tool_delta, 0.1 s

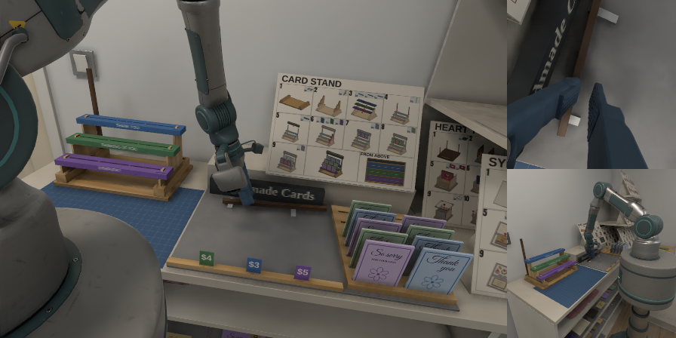R 17 431 672, 37 93 -1, -4 0 -100, 16. Base. Camera 478, 4 45 89, 100 -8 0

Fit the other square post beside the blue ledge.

R498492496501518498500 B500500500
